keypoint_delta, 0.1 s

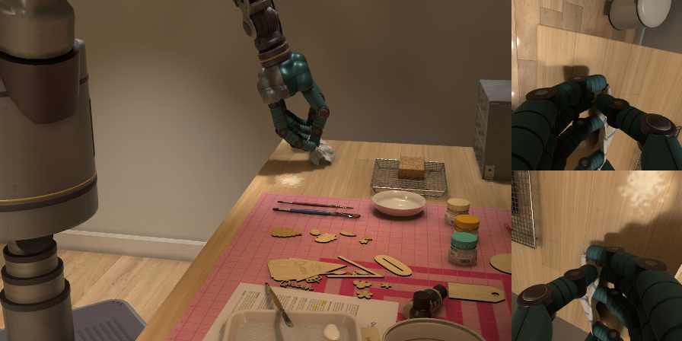R 142 486 1768, 38 93 -2, -92 38 5, 0, tips 0 -14 231, 37 -3 231, 0 13 235, -37 0 232. L 147 486 1940, 38 92 -2, 92 -38 -6, 0, tips 0 13 231, 37 3 231, 0 -14 236, -37 2 231. Camera 558, 0 31 95, 100 1 0

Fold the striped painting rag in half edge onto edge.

R479512503517490497519493497t500517492i500500500m500485495r500498499 L481511502514491498516494498t500483493i500500500m500516494r500502499
